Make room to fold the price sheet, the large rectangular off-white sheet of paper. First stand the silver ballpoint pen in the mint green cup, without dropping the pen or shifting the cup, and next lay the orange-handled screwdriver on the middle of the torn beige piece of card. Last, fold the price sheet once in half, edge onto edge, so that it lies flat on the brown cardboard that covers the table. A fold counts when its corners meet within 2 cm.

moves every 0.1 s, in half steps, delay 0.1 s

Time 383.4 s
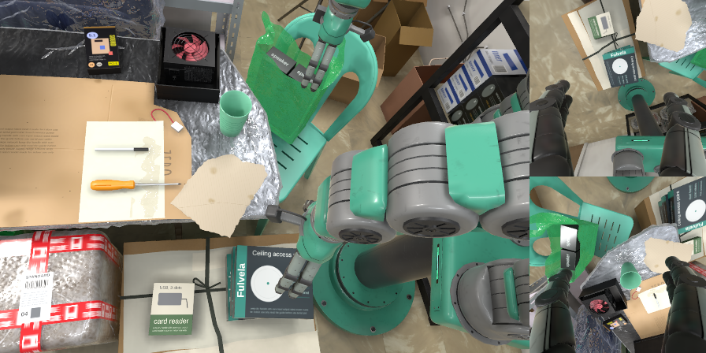C564 R563655395500600500471500404126t500425646i512574647m488574647e621559389 L544646283500600500529500596126t500575645i512426647m488426647e602552273

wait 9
R496502498
R475516494499500506500t500506500i500494500m500494500
R450532488499500511500t500512500i500489500m500489500
R428546483498500514500t500511500i500489500m500489500
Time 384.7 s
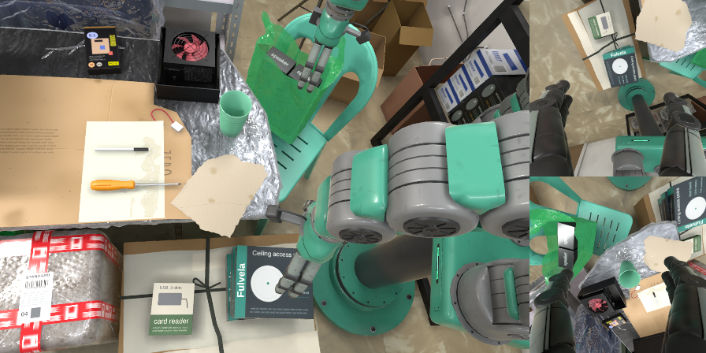C564 R558658393497600500471499404119t500431646i512567647m488567647e618562389 L544646283500600500529500596126t500575645i512426647m488426647e602552273

R416552477498500517500t500509499i500490499m500490499
R409558475498500520500t500507500i500489500m500489500
R406562474497498522500t500506500i500489500m500489500
R406562474497498522500t500506500i500488500m500488500
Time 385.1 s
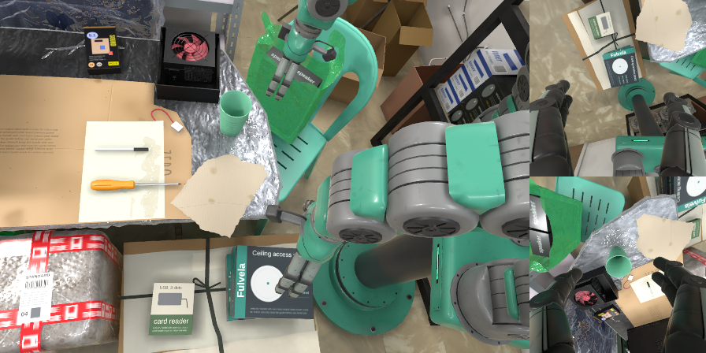C564 R540669389485599498472494404095t500442646i512554647m488554647e606572387 L544646283500600500529500596126t500575645i512426647m488426647e602552273

R403562474497500522500t500506500i500489498m500489498
R403562474496500524500t500507500i500489493m500489493
R403560474497500525500t500508500i500488487m500488487
R403562474498500524500t500509498i500488486m500488486
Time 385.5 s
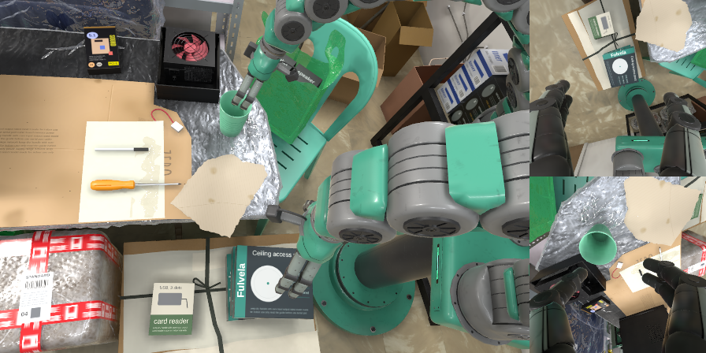C564 R519682384472596496473488404071t500450646i512538640m488538640e594585384 L544646283500600500529500596126t500575645i512426647m488426647e602552273

R403562474498500524500t500509494i500489491m500489491
R403564474497498522500t500509491i500489496m500489496
R405562476497498522500t500510488i500490499m500490499
R403562474497500525500t500511489i500494499m500494499
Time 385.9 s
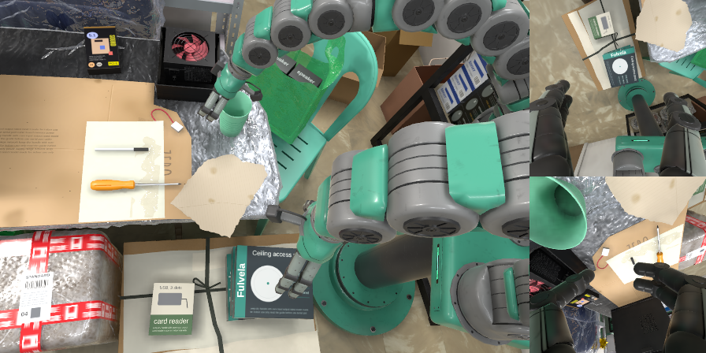C564 R499695379460591493476483404045t500463637i512524631m488524631e583601380 L544646283500600500529500596126t500575645i512426647m488426647e602552273

R403562474497500525500t500509493i500494500m500494500
R405566476498500524500t500507497i500496500m500496500
R407566476498500524500t500506499
R414568478499500521500t500505500
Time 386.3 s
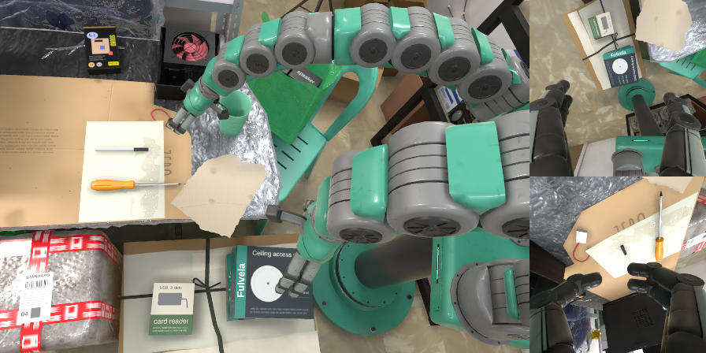C564 R479707374447584492479478405029t500473629i512519631m488519631e572620375 L544646283500600500529500596126t500575645i512426647m488426647e602552273

R426572480498500517500t500505500
R441570483498500514500t500504499i500497499m500497499
R454568490t500502500i500500499m500500499
R471564495t500502499i500499499m500499499
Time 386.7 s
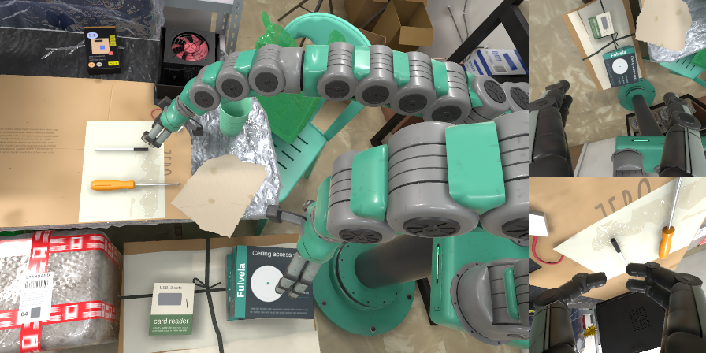C564 R466722371441580491481475405022t500478629i512517630m488517630e565641371 L544646283500600500529500596126t500575645i512426647m488426647e602552273

R478552494t500502500i500501500m500501500
R485542494i500501501m500501501
R489526496
R496518498
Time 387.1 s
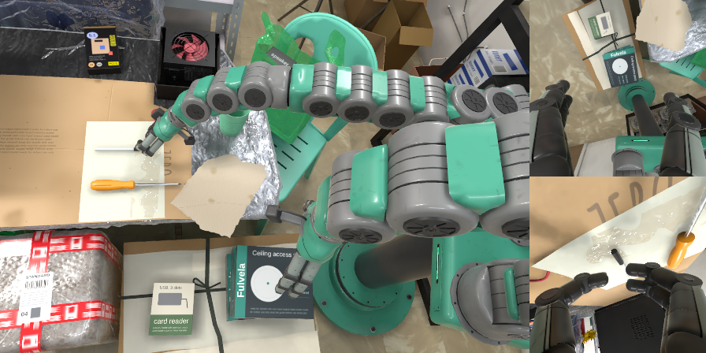C564 R462731370440579491482475405021t500480629i512518631m488518631e563652370 L544646283500600500529500596126t500575645i512426647m488426647e602552273

hold
hold
hold
R500502500501502502500
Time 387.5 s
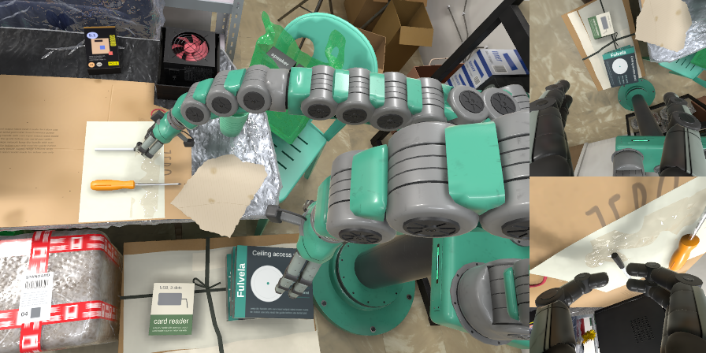C564 R462731370440579491482475405021t500480629i512518631m488518631e563653370 L544646283500600500529500596126t500575645i512426647m488426647e602552273

R499506498
R499510496500502500500
R499512496500504500500
R498512494500504500500
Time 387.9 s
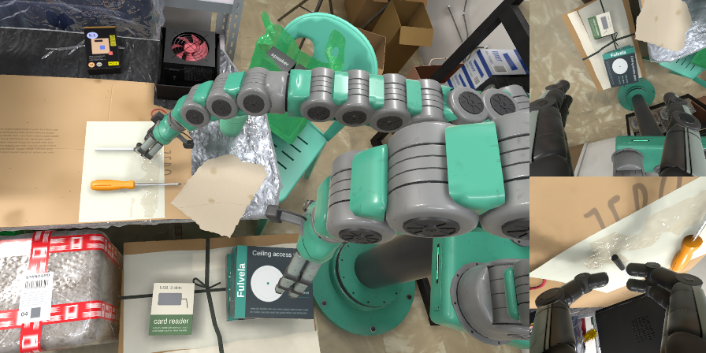C564 R462733370439579492480475405021t500480629i512518631m488518631e563655369 L544646283500600500529500596126t500575645i512426647m488426647e602552273

R499510496
R499510498500502500500
R499510498
R499512498
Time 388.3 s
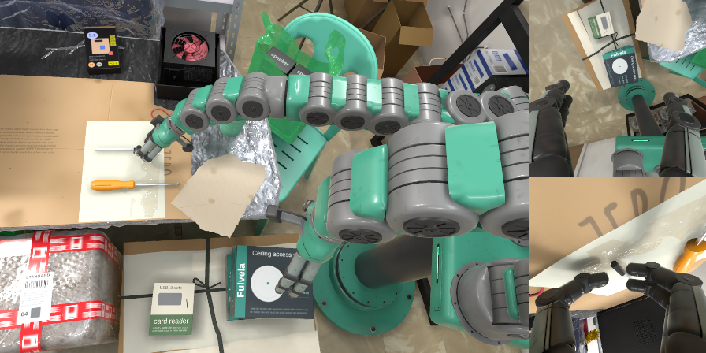C564 R462735369439579493478475406021t500480629i512518631m488518631e563657367 L544646283500600500529500596126t500575645i512426647m488426647e602552273

R499510498
R500510500
R500512500
R501514502
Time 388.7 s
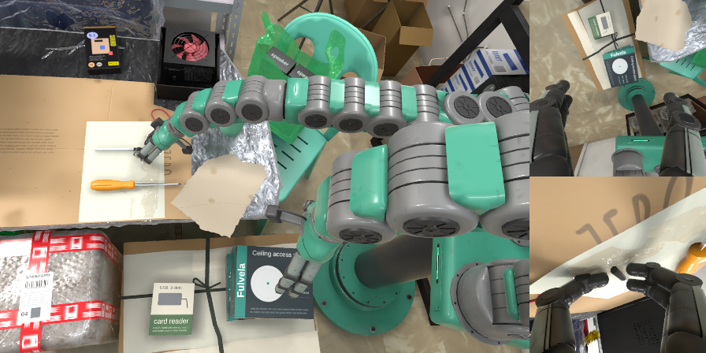C564 R461737369439579493478475406021t500481628i512518631m488518631e563659367 L544646283500600500529500596126t500575645i512426647m488426647e602552273

R500500500t500500501
Rt500499502
hold
hold
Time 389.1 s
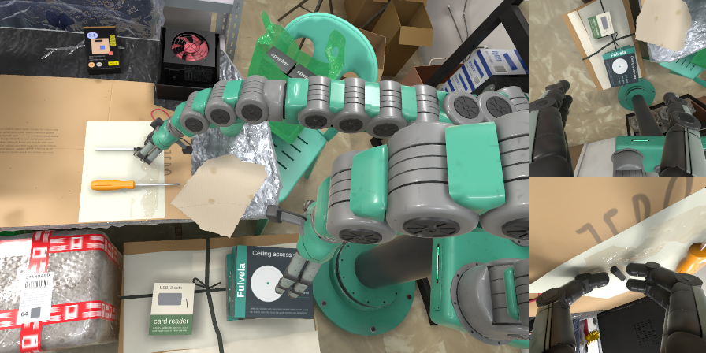C564 R461736369439579494478475406021t500481629i512518631m488518631e563659367 L544646283500600500529500596126t500575645i512426647m488426647e602552273

hold
hold
Rt500503500i500497500m500497500
Rt500505500i500495500m500495500
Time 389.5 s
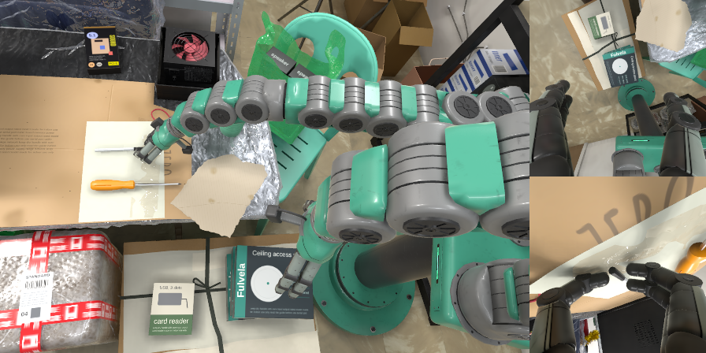C564 R461736369439579493478475406020t500481630i512518631m488518631e563658367 L544646283500600500529500596126t500575645i512426647m488426647e602552273

Rt500505500i500495500m500495500
Rt500504500i500495500m500495500
Rt500503500i500495500m500495500
Rt500503500i500495500m500495500
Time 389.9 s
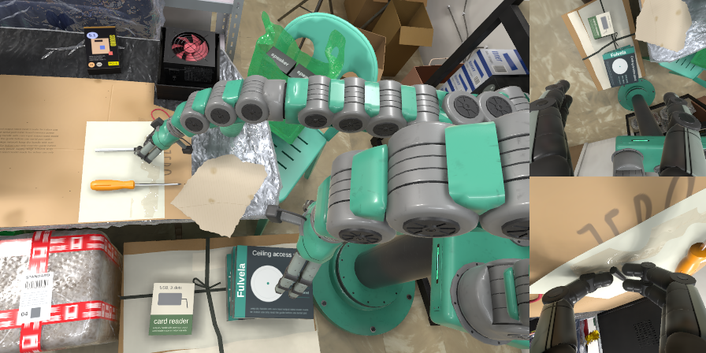C564 R461737369439579493478475406007t500487630i512511631m488511631e563659367 L544646283500600500529500596126t500575645i512426647m488426647e602552273

Rt500504500i500495500m500495500
Rt500504500i500495500m500495500
Rt500500499i500499500m500495500
Rt500499499m500495500
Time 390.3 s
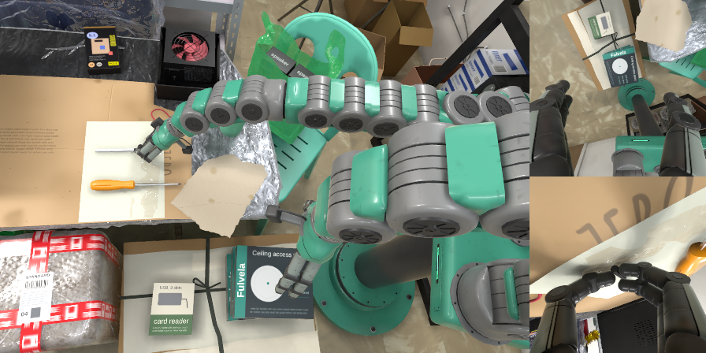C564 R461736369439579493478475406002t500488630i512509631m488505631e563658367 L544646283500600500529500596126t500575645i512426647m488426647e602552273

Rt500502498i500498498m500499499
Rt500504498i500496498m500499498
Rt500506497i500495498m500499498
hold
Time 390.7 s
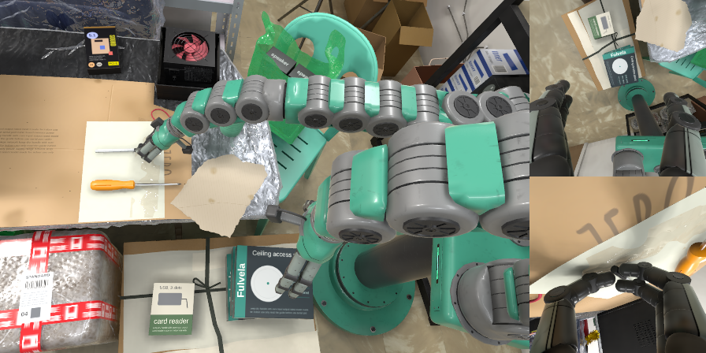C564 R461736369439579493478475406001t500489630i512510631m488504629e563658367 L544646283500600500529500596126t500575645i512426647m488426647e602552273

hold
Ri500494497
Rt500506497m500499499
hold
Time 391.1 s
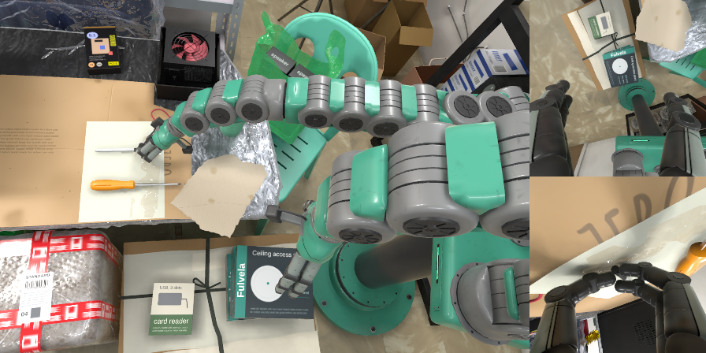C564 R461736369439579493478475406000t500489630i512510631m488503629e563658368 L544646283500600500529500596126t500575645i512426647m488426647e602552273

hold
R504482502498504497500 L480516513501498504500t500494500i500506500m500506500
R510460503495508494500 L457532529502494509500t500489500i500511500m500511500
R514434505494512492500 L439546542500492513500t500488500i500512500m500512500
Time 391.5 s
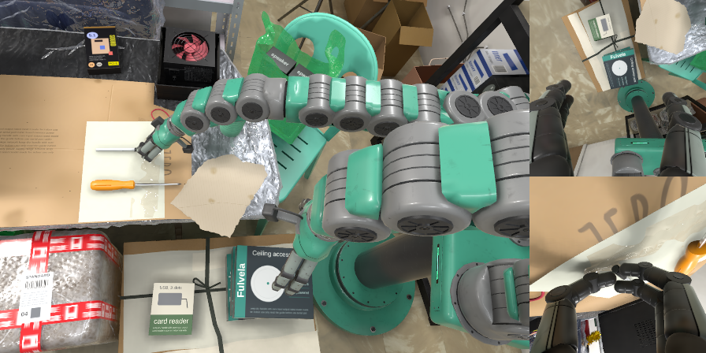C564 R463733369440580493475474407000t500490630i512510632m488502628e563655367 L540649285498600501527500596120t500569646i512432647m488432647e599554275

R518418506491516489500 L430554550500490516500t500490500i500511500m500511500
R525408509488520484500 L423558555501490517500t500493500i500511500m500511500
R533402513485524481500 L418560554503490520500t500495500i500511500m500511500
R534398511484526480500e510438497 L419560556503490520500t500495500i500511500m500511500
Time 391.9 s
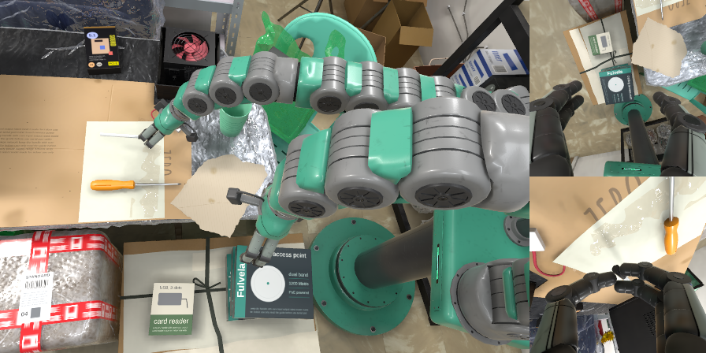C564 R469712371448585494458469415000t500490630i512510632m488502628e565638367 L523662297486599500519502598093t500558646i512448647m488448647e589563284

R538404513484526477500 L418558557503488520500t500494500i500511500m500511500
R538408516484526477500 L418560557503488520500t500492500i500511500m500511500
R540408515484528477500 L418560557502490522500t500491500i500512500m500512500
R541412516484528477500 L419562556502490522500t500491500i500512500m500512500
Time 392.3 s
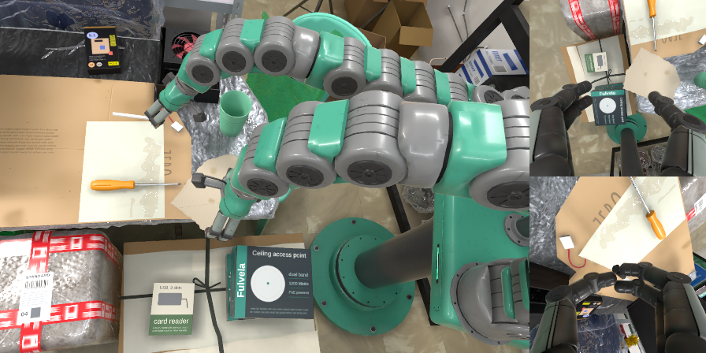C564 R476696374458591493441467426000t500490630i512510632m488502628e567627368 L508673308477597500512503599073t500550646i512460647m488460647e578575295

R544418517483528478500 L419562556503488520500t500491500i500505500m500505500
R550428519483528478500t500504497i500492496 L418560557503488520500t500492500i500505500m500505500
R556436520483526478500 L418560557503490520500t500492500i500504500m500504500
R560450522484524477500 L418560557502490522500t500497500i500501500m500501500
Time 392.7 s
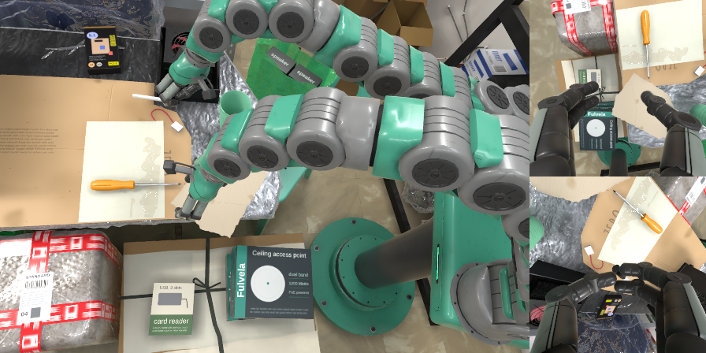C564 R488680378471595488422469445000t500490630i512510632m488502628e570618373 L489687320465593498503503600054t500539646i512468647m488468647e568589304

R558462523486522478500 L417562560503490523500t500492498i500508498m500508498
R554470521487520480500e516458533 L419562556503490520500t500498500i500501500m500501500
R550474519486518483500e518448536 L419562556503490520500t500495500
R542478518489516486500e516458533 L419566553503490520500t500490498i500506499m500506499
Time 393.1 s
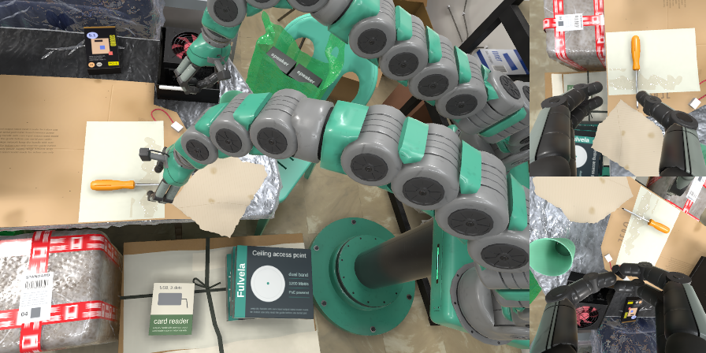C564 R498674381479596484413474458000t500490630i512510632m488502628e574607379 L474698330455589496496503600048t500535646i512470647m488470647e559609312

R535484516493512488500 L421564552505492519500t500497500i500499500m500499500e455600530
R519488508497508492500 L425566544504494515500e458600528
L433566535503496513500e464598528
R502500499i500493496 L441562518e470594521
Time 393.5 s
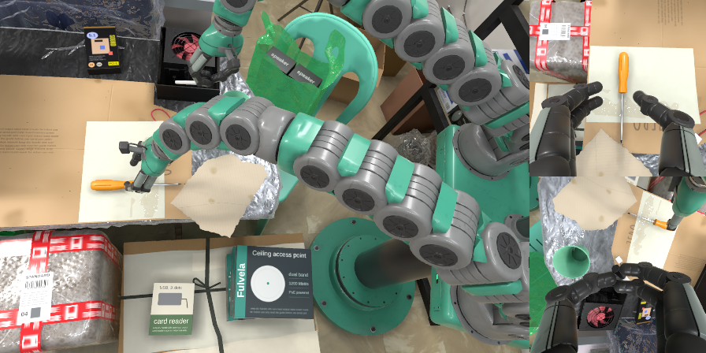C564 R502672383483597482409477464000t500490630i512510632m488502628e576603382 L458713340448585495490500600044t500531645i512470647m488470647e549631317

Rt500502498i500494497m500502501 L450554511t500501500e476588511
R500500500499500498500t500502499i500495497 L460548504e480584503
L470540503e488574501
Rm500501501 L481522502e496544501
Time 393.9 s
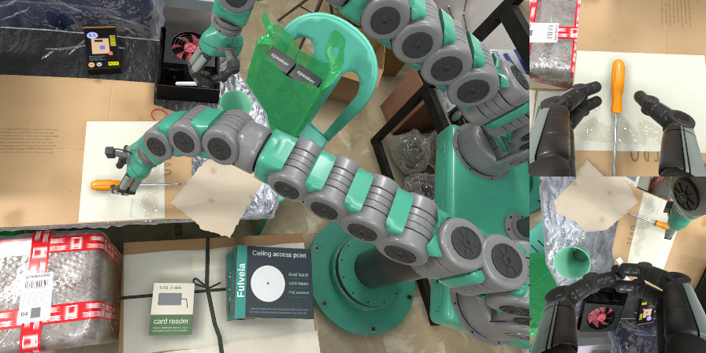C564 R503672383483597481409478464001t500489630i512510631m488504629e576604382 L451722341447585495491500600045t500532645i512469647m488469647e544649319

Le500514500
hold
L500498500500500503500
L500498500
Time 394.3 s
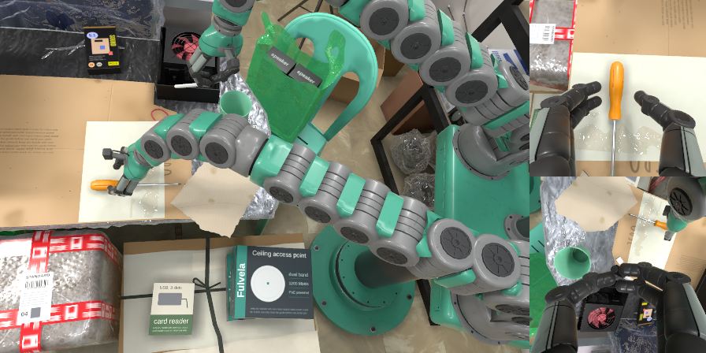C564 R503672383483597481409478464001t500489630i512509631m488504630e576604382 L450723341446584495491500600046t500532645i512469647m488469647e544651319

hold
hold
hold
R508500504496506495500e500496513 L496514498
R516500508491514489500e498494527 L493528495500498500500
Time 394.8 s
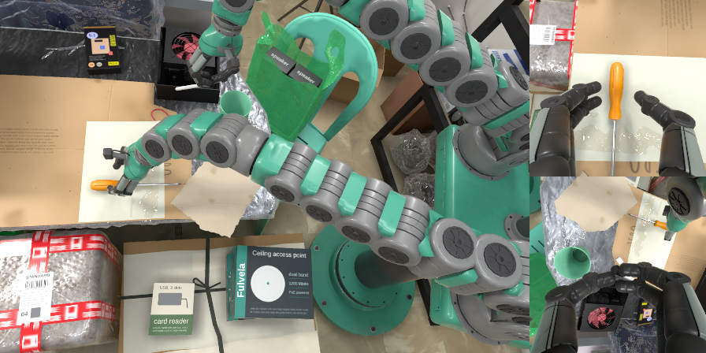C564 R503672383484597481409478465001t500489630i512509631m488504630e576603383 L450723341446584495491500600046t500532645i512469647m488469647e544652319

R523498510488520484500t500503498i500496498e497496538 L493536495
R529498511485524481500e496502541 L495536497
R531498511481526479500t500504497m500499500e497506548 L496532498
R531498511480528478500i500495498e499506554 L498524501
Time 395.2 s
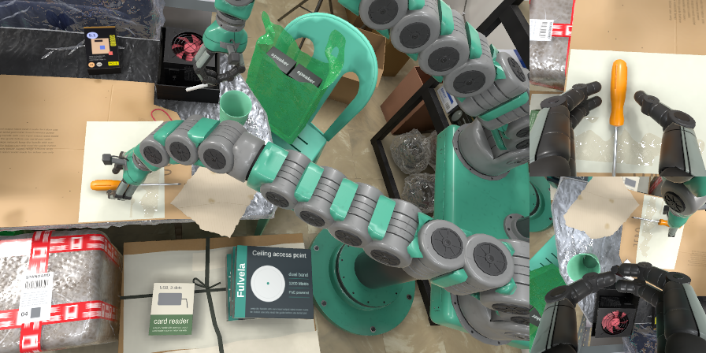C564 R508672385491596475403486481001t500489630i512509631m488504630e576602391 L449730339446584494489500599046t500532645i512469647m488469647e544661319

R531498514480528478500t500505497e500506558 L500512503
R533498513482528476500i500494497m500499499e503508556
R534500511482526476500t500506497m500498499e505510552
R534500511480526478500e507510551
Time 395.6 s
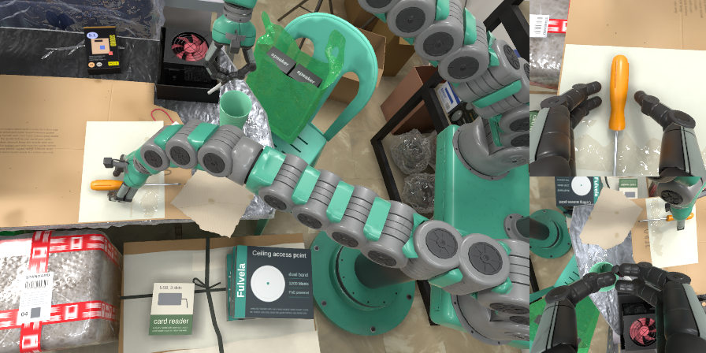C564 R515671387500593462400502504000t500489630i512510631m488503629e577602401 L449733340446584494490500599046t500532645i512469647m488469647e544662319

R533500513480528478500t500506496i500493496e509510547 L500502500
R531506514481528479500e510510548
R526536510485522481500t500505497i500493497e508518542
R521568507488516484500t500504497m500501500
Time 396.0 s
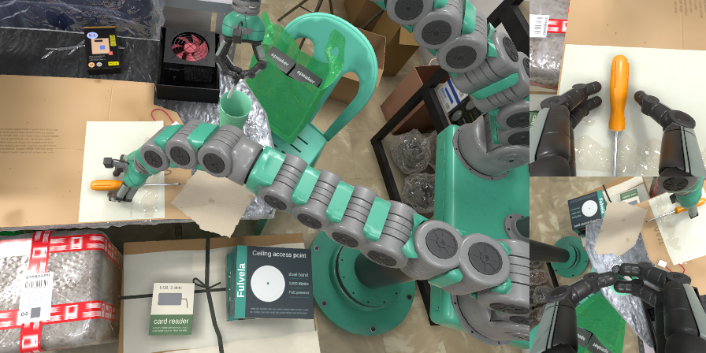C564 R522673389505587451404517521000t500490630i512510632m488502629e579604410 L449733340446584494490500599046t500532645i512469647m488469647e544662319

R511592504493510491500t500505497
R506598501t500505496i500493496m500499500 L500500500
R501590502m500499500
R501580502
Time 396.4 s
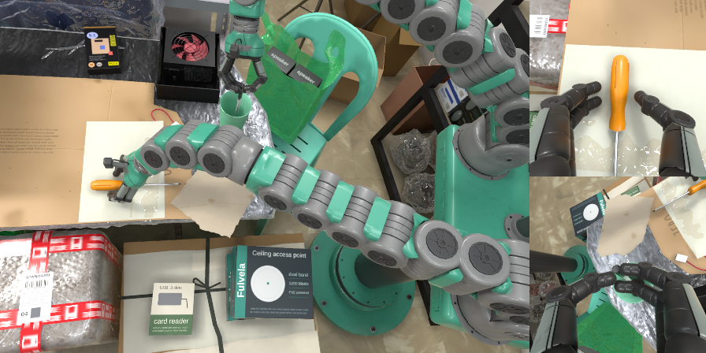C564 R523690389506585447406522524000t500490630i512510632m488502629e577614413 L449733340446584494490500599046t500532645i512469647m488469647e544662319

R503568500
R500556500
R498542501
R500532500t500504498i500494497m500501501
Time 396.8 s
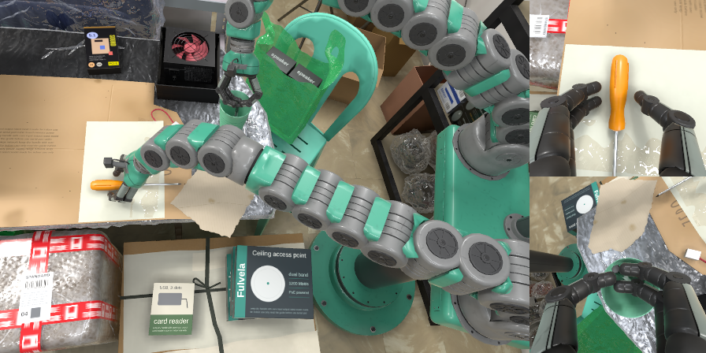C564 R523704389506585447406522524000t500490630i512510632m488502629e575620413 L449733340446584494490500599046t500532645i512469647m488469647e544662319

R500518500t500503498i500495497m500502501
hold
Ri500495498
hold
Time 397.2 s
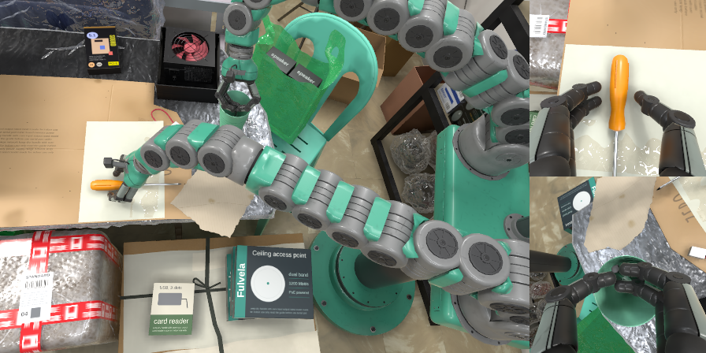C564 R523707389506585447406522524000t500489630i512510631m488503630e575622413 L449733340446584494490500599046t500532645i512469647m488469647e544662319

Rt500502498i500497498 Lt500497500i500503500m500503500
R500500500t500501499i500499499 Lt500492500i500508500m500508500
R500498500t500499500i500501500 Lt500488500i500512500m500512500
R500494500t500499500i500502500m500501500 Lt500488500i500512500m500512500
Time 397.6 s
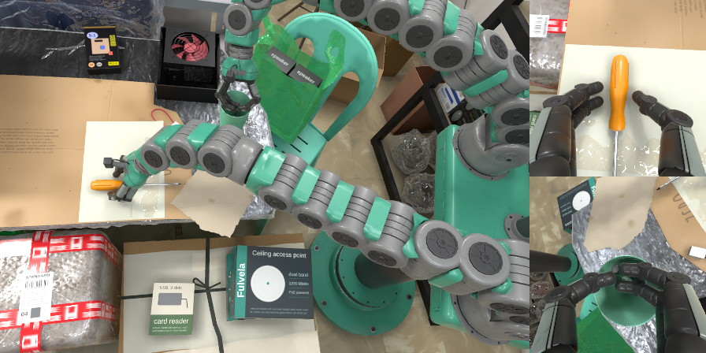C564 R523707389506585448406522524001t500489630i512510631m488503630e575621413 L449733340446584494490500599032t500525646i512476647m488476647e544662319

R500490500t500498500i500503500m500503500 Lt500498500i500501500m500501500
R500484500t500495500i500505500m500508500 Lt500494498i500505499m500505499
R500474503t500491500i500509500m500514501 Lt500488496i500509497m500509497
R499462508t500487500i500513500m500518501 Li500510497m500510497
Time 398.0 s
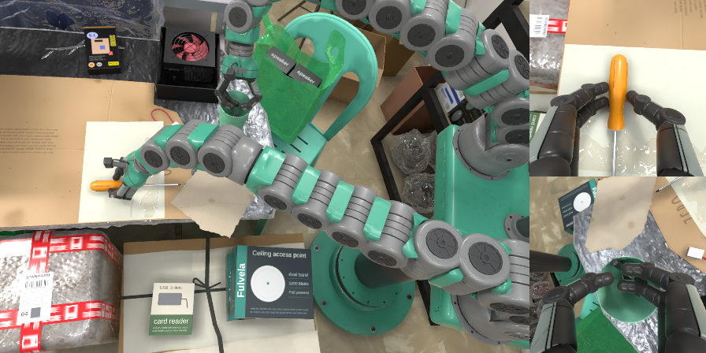C564 R523702390506585448406522525016t500482630i512517631m488513630e576619413 L449733340446584494490500599016t500516644i512484646m488482646e544662319

R500450513t500484501i500516500m500519501 Lt500492498i500506499m500508498
R499446518t500484504i500518506m500519505 Lt500493497m500509497
R496448521t500484510i500516512m500517511
R497468515t500483514i500514513m500515514 Li500505498
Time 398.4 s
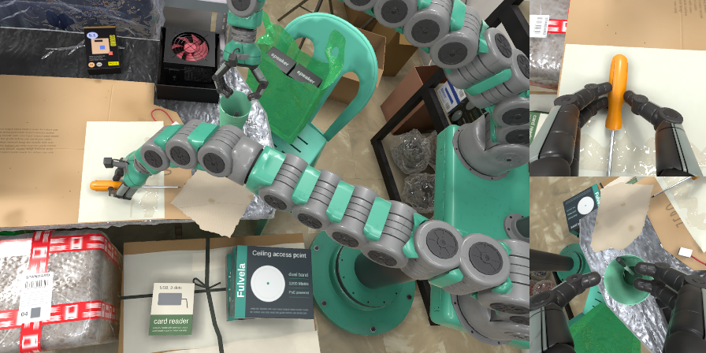C564 R523692394506585448406522525059t500462638i512538640m488537639e577615415 L449733340446584494490500599016t500516644i512485646m488482646e544662319

Rt500483510i500514508m500517510
Rt500483505i500515504m500517505
Rt500483501i500518502m500518502
Rt500481500i500520501m500517501
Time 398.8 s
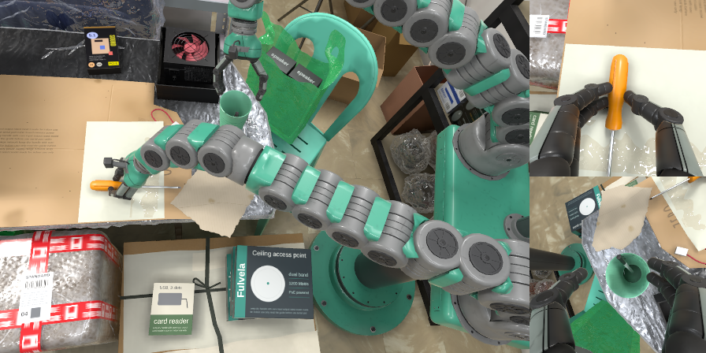C564 R523692394506585448406522524096t500442646i512555646m488555647e577615415 L449733340446584494490500599016t500516644i512485646m488482646e544662319

Rt500484500i500516501m500519500
Ri500512500m500512500
Rt500495500i500507500m500507500
Rm500502500
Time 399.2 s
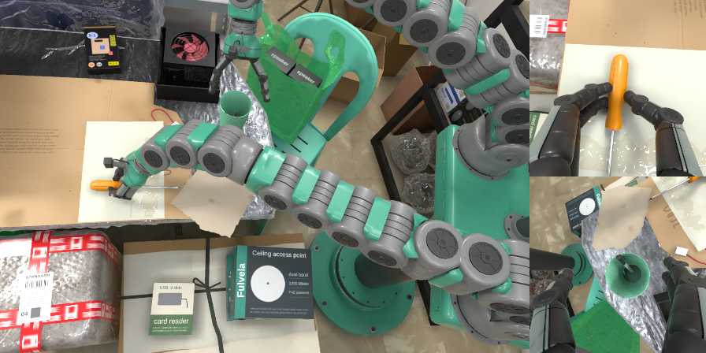C564 R523692394506585448406522524126t500426646i512573647m488573647e577615415 L449733340446584494490500599016t500516644i512485646m488482646e544662319

hold
Rt500497497i500503498m500502498
Rt500502501
Rt500514505m500501499
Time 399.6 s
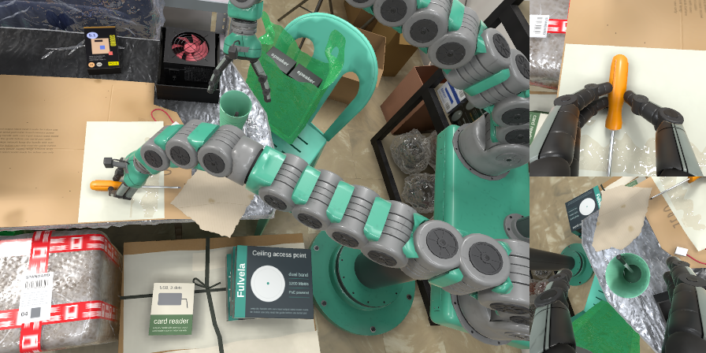C564 R523692394506585448406522524126t500424645i512576646m488575646e577615415 L449733340446584494490500599016t500516644i512485646m488482646e544662319

Ri500499499m500497500
Rt500516505i500498500
Rt500519503i500497501m500496501
Rt500519502i500496501m500496501
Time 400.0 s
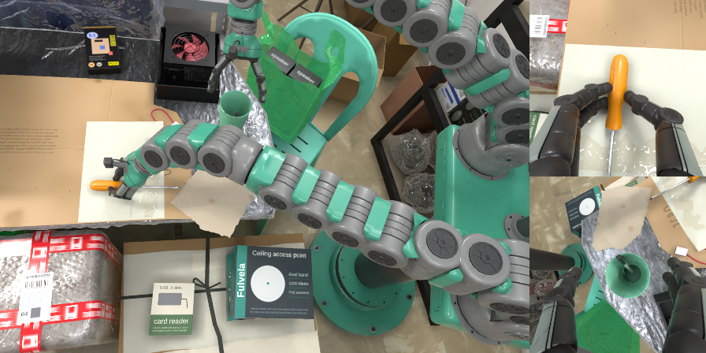C564 R523692394506585448406522524112t500444652i512575645m488572646e577615415 L449733340446584494490500599016t500516644i512485646m488482646e544662319

Rt500519501i500496501m500496501
Rt500519499
Rt500519498i500497500m500497500
Rt500518497i500497500m500497500
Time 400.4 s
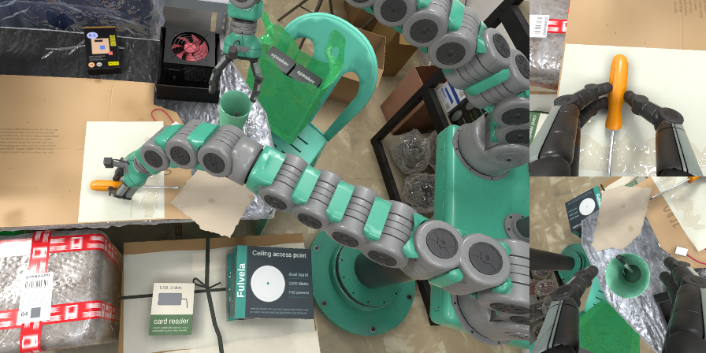C564 R523692394506585448406522524084t500469652i512570646m488568647e577615415 L449733340446584494490500599016t500516644i512485646m488482646e544662319

Rt500518495i500497500
Rt500518494i500497500
R496500501501498502500t500517493 L500494500
R482502496506494508500t500516492 L502474499
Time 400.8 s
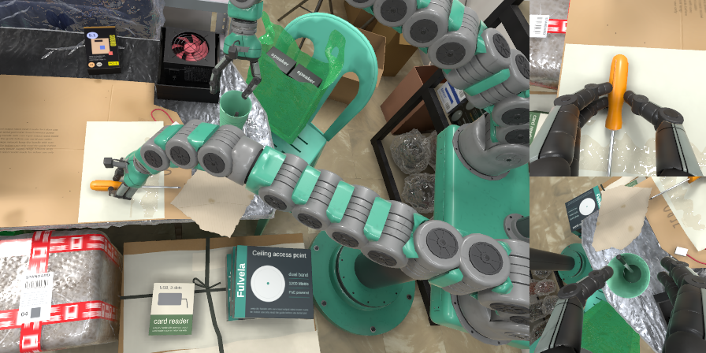C564 R522692394506585448405521524056t500493644i512566646m488566647e577615415 L449732340446584494490500599016t500516644i512485646m488482646e544662319

R468506495513490513500t500516491 L508456501e502444493
R461508492517488515500t500515490 L524450502t500491497m500511497e509420485
R461508492517488515500t500514489 L538454500t500489496i500506498m500512496e516418482
R461508492516488518500t500513488 L551462501t500488495i500508497m500513495e525422480
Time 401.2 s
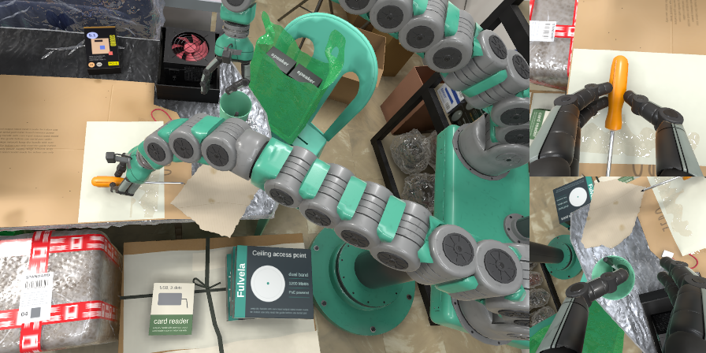C564 R514693393501591458402509517037t500511632i512566646m488566647e574616410 L455723340445583494490500599015t500516644i512485646m488482646e546647317

R458508492518488519500t500512488 L567478498e536434482
R455506495520486520500t500511487 L580490498e548434496
R451508493520486520500t500510487 L587498501
R448508492522484521500t500507489 L594500500
